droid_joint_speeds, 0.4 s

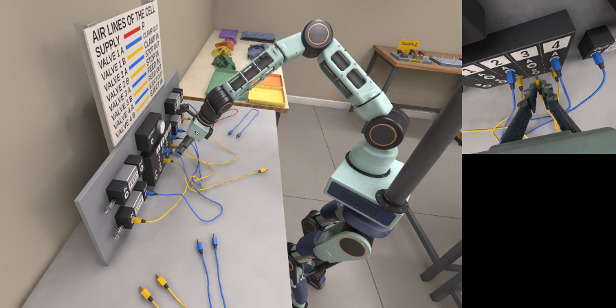R joints 0 53 46 93 -76 29 53, 610 363 78, 43 30 -85, 56 -83 0, 13. Torso joints 389. Base. Camera 3 850 692, 46 -63 -62, -76 -64 8

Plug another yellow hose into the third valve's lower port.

[-0.04, 0.09, 0.03, -0.17, 0.08, 0.07, -0.14, 0.95, 0.000, 0.000, 0.000, 0.000]
